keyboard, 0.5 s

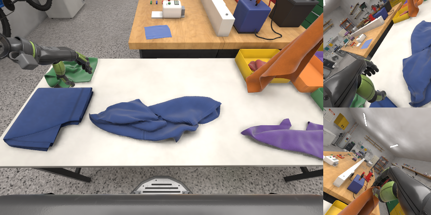R 532 37 462, 0 79 61, 0 -61 79, 3, tips 15 40 123, 21 57 124, 4 60 125, -12 53 121, -27 55 109. L -294 340 374, 6 100 8, -57 10 -82, 60, tips 15 -9 124, 21 -84 125, 4 -84 125, -13 -85 122, -27 -86 110. Base. Head 0 55. Camera 538, 0 82 57, 100 0 0

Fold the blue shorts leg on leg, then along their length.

R> d95 f2 s29 k1 x3
